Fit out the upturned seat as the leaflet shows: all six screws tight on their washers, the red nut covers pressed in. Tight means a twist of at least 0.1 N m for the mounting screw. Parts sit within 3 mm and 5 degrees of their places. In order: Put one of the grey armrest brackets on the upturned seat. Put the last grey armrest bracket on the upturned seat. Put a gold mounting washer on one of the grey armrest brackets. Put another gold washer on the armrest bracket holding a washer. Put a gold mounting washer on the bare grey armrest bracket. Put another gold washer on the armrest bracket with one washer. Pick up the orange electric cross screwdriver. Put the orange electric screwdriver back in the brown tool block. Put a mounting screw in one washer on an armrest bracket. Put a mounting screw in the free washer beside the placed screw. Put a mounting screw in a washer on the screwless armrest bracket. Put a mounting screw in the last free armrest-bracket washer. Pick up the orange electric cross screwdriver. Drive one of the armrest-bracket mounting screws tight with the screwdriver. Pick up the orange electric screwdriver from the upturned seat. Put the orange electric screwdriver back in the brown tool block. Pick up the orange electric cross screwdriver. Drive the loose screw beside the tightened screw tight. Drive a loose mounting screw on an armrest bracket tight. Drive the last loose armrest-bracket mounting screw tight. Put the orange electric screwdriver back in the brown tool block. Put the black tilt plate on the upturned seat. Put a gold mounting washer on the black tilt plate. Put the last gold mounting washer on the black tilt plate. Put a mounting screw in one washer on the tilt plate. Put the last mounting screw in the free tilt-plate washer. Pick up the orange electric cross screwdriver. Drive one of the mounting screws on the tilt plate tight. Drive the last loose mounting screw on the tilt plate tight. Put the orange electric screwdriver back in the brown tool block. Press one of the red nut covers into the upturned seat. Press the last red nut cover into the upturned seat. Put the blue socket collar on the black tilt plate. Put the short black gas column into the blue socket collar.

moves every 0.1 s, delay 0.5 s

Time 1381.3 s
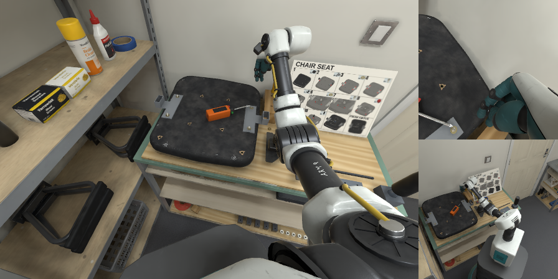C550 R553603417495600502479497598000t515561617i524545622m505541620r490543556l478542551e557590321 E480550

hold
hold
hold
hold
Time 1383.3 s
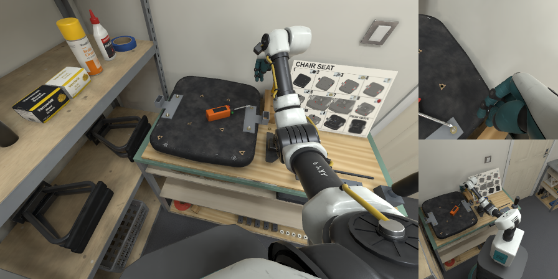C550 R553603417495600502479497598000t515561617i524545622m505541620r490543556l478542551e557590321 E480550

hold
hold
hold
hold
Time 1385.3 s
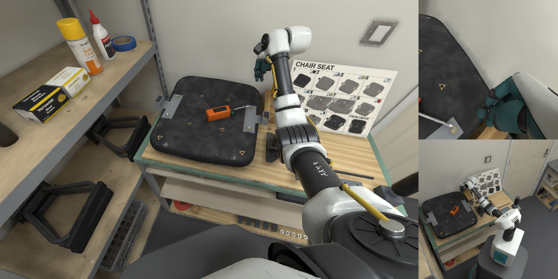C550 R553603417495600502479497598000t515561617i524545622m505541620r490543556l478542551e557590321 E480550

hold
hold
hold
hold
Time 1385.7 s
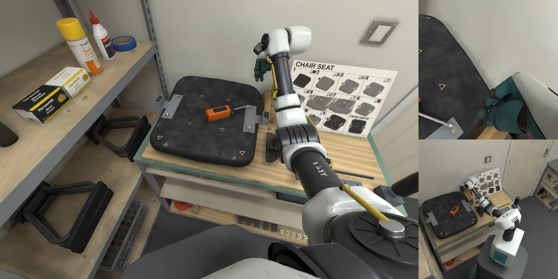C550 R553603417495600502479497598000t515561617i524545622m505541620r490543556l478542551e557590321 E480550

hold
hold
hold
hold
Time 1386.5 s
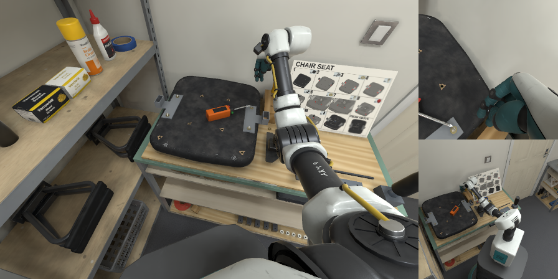C550 R553603417495600502479497598000t515561617i524545622m505541620r490543556l478542551e557590321 E480550

hold
hold
hold
hold
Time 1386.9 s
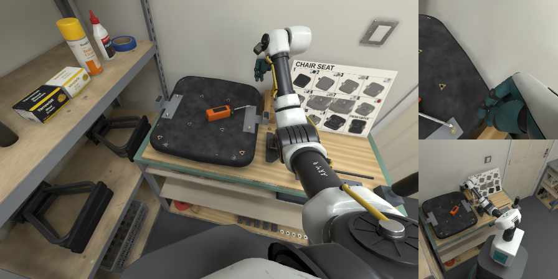C550 R553603417495600502479497598000t515561617i524545622m505541620r490543556l478542551e557590321 E480550

hold
hold
hold
hold
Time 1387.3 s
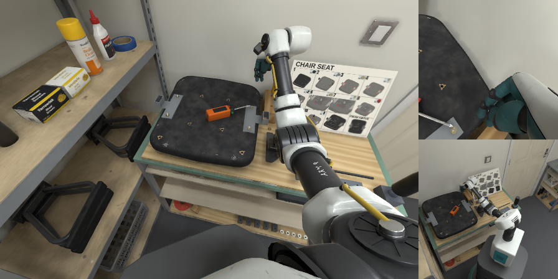C550 R553603417495600502479497598000t515561617i524545622m505541620r490543556l478542551e557590321 E480550

hold
hold
hold
hold
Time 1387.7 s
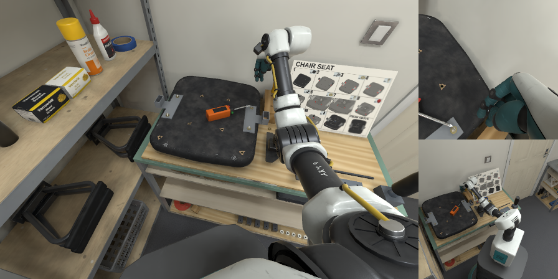C550 R553603417495600502479497598000t515561617i524545622m505541620r490543556l478542551e557590321 E480550

hold
hold
hold
hold
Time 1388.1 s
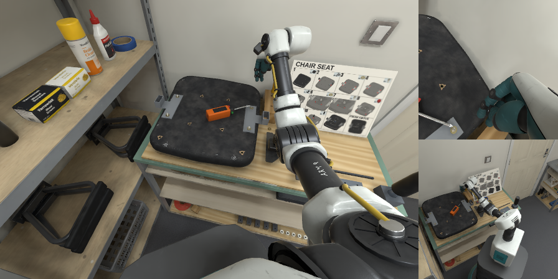C550 R553603417495600502479497598000t515561617i524545622m505541620r490543556l478542551e557590321 E480550

hold
hold
hold
hold
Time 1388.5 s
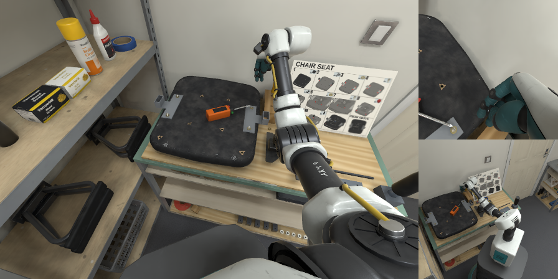C550 R553603417495600502479497598000t515561617i524545622m505541620r490543556l478542551e557590321 E480550

hold
hold
hold
hold
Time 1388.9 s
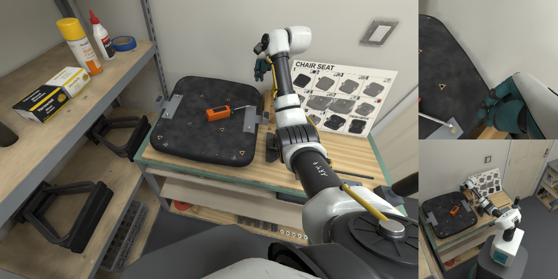C550 R553603417495600502479497598000t515561617i524545622m505541620r490543556l478542551e557590321 E480550

hold
hold
hold
hold
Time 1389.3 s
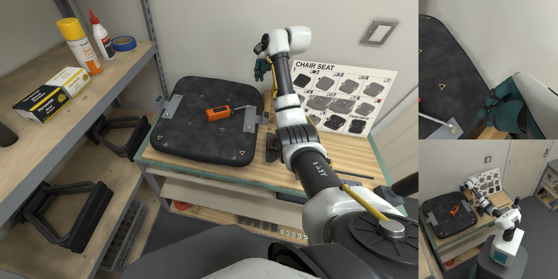C550 R553603417495600502479497598000t515561617i524545622m505541620r490543556l478542551e557590321 E480550

hold
hold
hold
hold
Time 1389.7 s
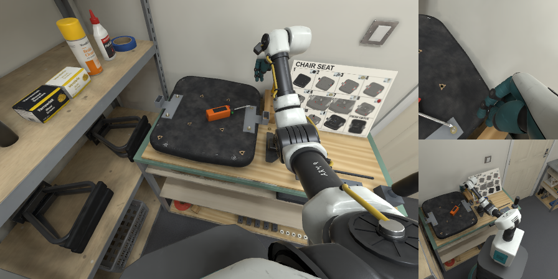C550 R553603417495600502479497598000t515561617i524545622m505541620r490543556l478542551e557590321 E480550

hold
hold
hold
hold
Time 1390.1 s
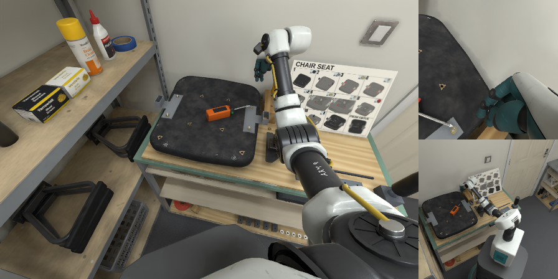C550 R553603417495600502479497598000t515561617i524545622m505541620r490543556l478542551e557590321 E480550

hold
hold
hold
hold
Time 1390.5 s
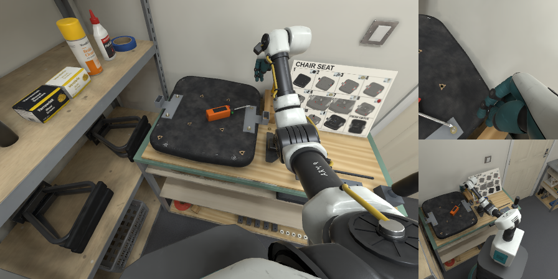C550 R553603417495600502479497598000t515561617i524545622m505541620r490543556l478542551e557590321 E480550

hold
hold
hold
hold
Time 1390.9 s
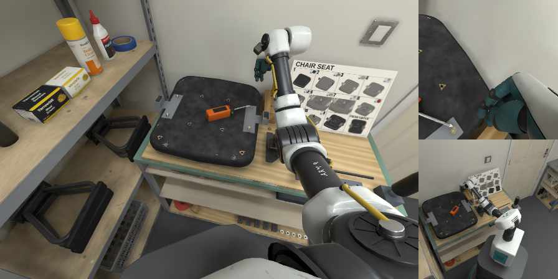C550 R553603417495600502479497598000t515561617i524545622m505541620r490543556l478542551e557590321 E480550

hold
hold
hold
R493500496501500497500t503509494i497495497m500497498
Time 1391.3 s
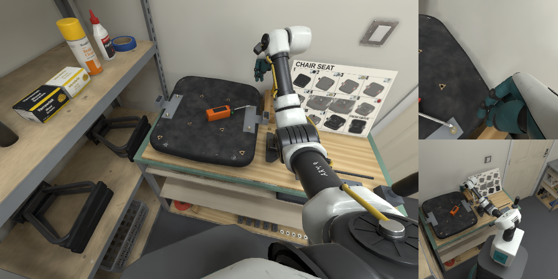C550 R553603417495600502479497598000t515561617i524545622m505541620r490543556l478542551e557590321 E480550

R486502494502499494500t501489503i500509502m501512503r500500503l500499501
R478504491502498490500t500465508i502528504m502536506r500498508l501498505
R472506489503498487500t499449509i502534504m501541507r500498506l501498508
R467506488504498485500i501536503m501539508r500499503l501498507
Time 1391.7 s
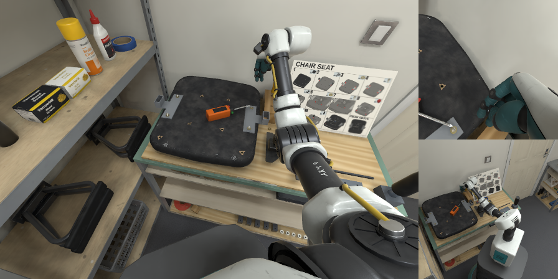C550 R553603417495600502479497598000t515561617i524545622m505541620r490543556l478542551e557590321 E480550

R465507488504497484500t499453510i501533504m501533509r500500502l500499504
R465507488504497484500t500464503i499522500m501522502r500500502
R465508487504497484500
R466508487504498484500r500500502
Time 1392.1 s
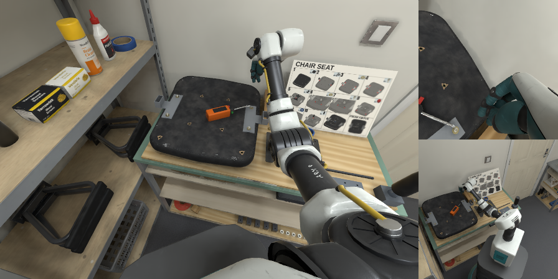C550 R549604416503600504477496597000t516560615i523549622m505543618r490542559l478541552e552593320 E480550

R467509488504498484500r500500502
R467510488504497483500
R468511488504497483500
R468514488504498484500
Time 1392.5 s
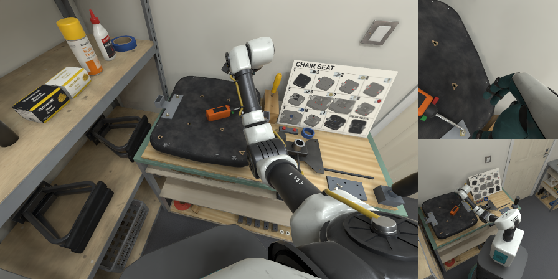C550 R536607412524597510473496596055t515513625i524585626m506582625r490541564l479539559e537601315 E480550

R469518488504498485500
R477522491503498489500
R486525495502499493500
R495522498
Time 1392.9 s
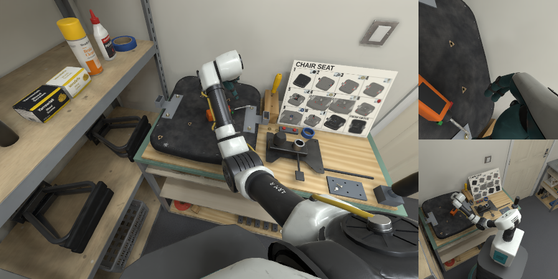C550 R524611408544588517469497595067t515506625i524588625m506588625r490541566l479539559e521606308 E480550

R499516499
R500508498
hold
hold
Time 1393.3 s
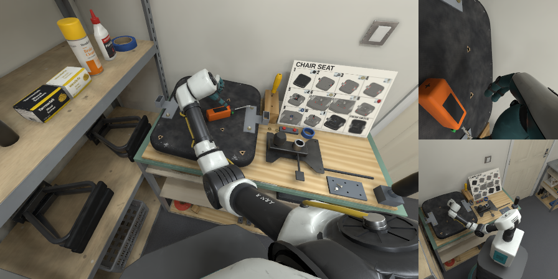C550 R513618404560576523466499594067t515506625i524588625m506588625r490541566l479539559e510609299 E480550

R499498499
hold
hold
hold
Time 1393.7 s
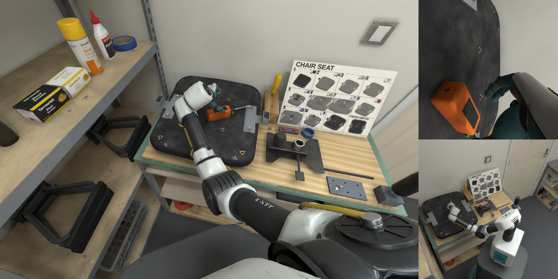C550 R512626404562575523465500594067t515506625i524588625m506588625r490541566l479539559e510611297 E480550

hold
hold
hold
hold
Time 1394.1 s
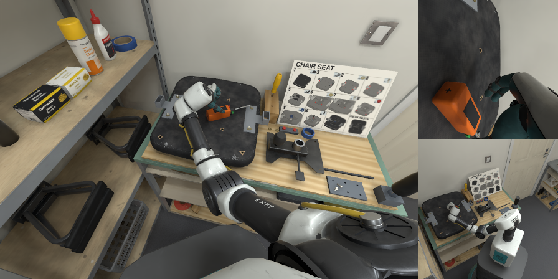C550 R512626404562575523465500594067t515506625i524588625m506588625r490541566l479539559e510611297 E480550

hold
hold
hold
hold
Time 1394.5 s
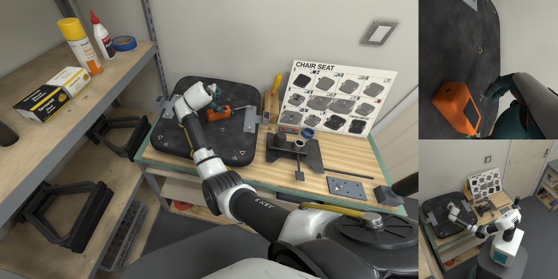C550 R512626404562575523465500594067t515506625i524588625m506588625r490541566l479539559e510611297 E480550

hold
hold
hold
hold
